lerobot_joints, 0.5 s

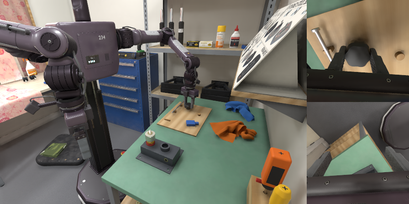R joints 125 53 -129 111 -74 15 -109, 451 -275 220, 0 0 -100, -95 31 0, 110. L joints 94 76 -123 95 -60 -2 8, 403 448 40, 0 0 -100, 98 -18 0, 46. Torso joints 732. Camera 873 -403 534, -61 66 -44, 74 67 -4
{"right_j1.pos": 125.5, "right_j2.pos": 53.5, "right_j3.pos": -129.2, "right_j4.pos": 111.2, "right_j5.pos": -73.9, "right_j6.pos": 15.3, "right_j7.pos": -109.2, "right_grip.pos": 100, "left_j1.pos": 93.7, "left_j2.pos": 75.9, "left_j3.pos": -123.2, "left_j4.pos": 95.0, "left_j5.pos": -60.3, "left_j6.pos": -1.7, "left_j7.pos": 8.0, "left_grip.pos": 42, "t1.pos": 732.0}

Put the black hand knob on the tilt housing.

{"right_j1.pos": 125.4, "right_j2.pos": 53.4, "right_j3.pos": -129.2, "right_j4.pos": 111.1, "right_j5.pos": -73.9, "right_j6.pos": 15.3, "right_j7.pos": -109.3, "right_grip.pos": 100, "left_j1.pos": 96.6, "left_j2.pos": 72.7, "left_j3.pos": -116.4, "left_j4.pos": 103.6, "left_j5.pos": -69.7, "left_j6.pos": -2.8, "left_j7.pos": 30.0, "left_grip.pos": 33, "t1.pos": 732.1}
